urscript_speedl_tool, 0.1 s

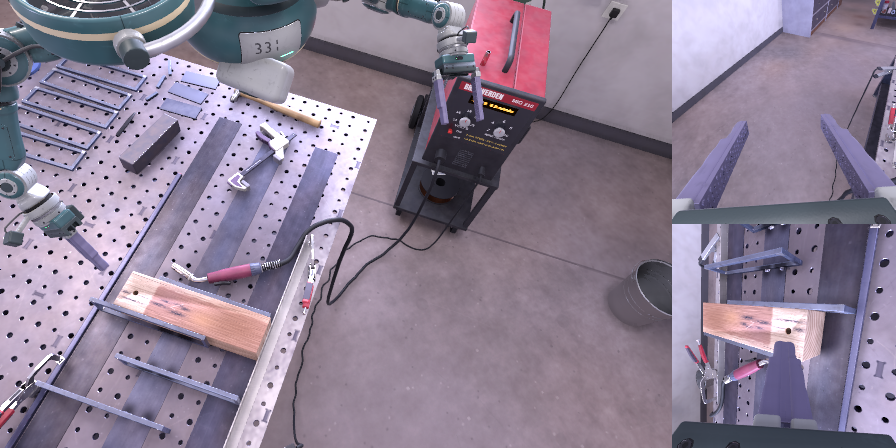R -409 905 399, 52 77 -38, -75 62 23, 0. L 367 705 714, 20 51 -84, -97 -4 -26, 80. Camera 1071, 9 86 50, 99 -11 0

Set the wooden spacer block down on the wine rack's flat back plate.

speedl(in_tool([-0.003, 0.009, 0.016, 0.00, 0.00, 0.00]), a=5) # right
rq_move(255) # right
speedl(in_tool([-0.017, -0.001, 0.010, 0.00, 0.00, 0.00]), a=5) # left
rq_move(0) # left
